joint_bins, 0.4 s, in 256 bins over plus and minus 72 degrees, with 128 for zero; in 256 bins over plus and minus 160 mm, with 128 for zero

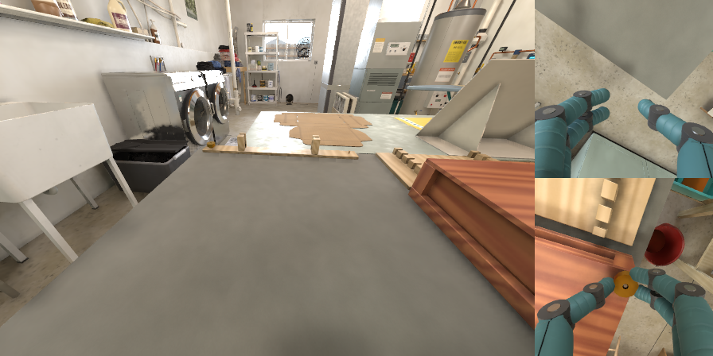R joints 48 125 -104 78 149 -51 42, 96 -756 113, 0 0 -100, -26 -96 0, 17, tips 0 -18 145, 12 14 145, -12 18 146. L joints 99 62 -93 110 -85 71 -118, 436 173 111, 0 0 -100, -100 8 0, 31, tips 0 25 146, 12 -23 146, -12 -24 147. Torso joints 475. Base. Head -30 32. Camera 186 -45 249, 73 -42 -53, -50 -87 0

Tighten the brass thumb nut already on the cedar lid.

129 127 128 127 128 128 125 5 128 130 127 128 127 128 128 125 127 128 128 128 128 128 128 128 62 128 128 128 128 128 128 128 128 128 128 128 128 128 128 128
